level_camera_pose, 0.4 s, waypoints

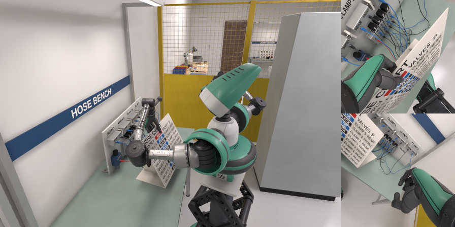R 268 505 1412, 0 100 0, -99 0 10, 10, tips 17 29 106, 17 65 108, 7 43 74, -10 40 66, -22 39 59. L -76 593 1068, 55 82 -17, 61 -54 -59, 0, tips 17 -40 124, 20 -54 126, 6 -50 125, -12 -43 119, -28 -49 109. Base. Camera 886, 0 40 92, 100 1 0
R567626603500600500401500510010t500500500i500500500m500500500r500500500l500500500 L481648517555582483561446441000t500500500i500500500m500500500r500500500l500500500 B500500500

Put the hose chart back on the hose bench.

R567626603500600500400500510011t499500500r500501499l501501499 L475653536554582479556447437000t495468483i499521489m499509495r501504498l500499501 B500500499
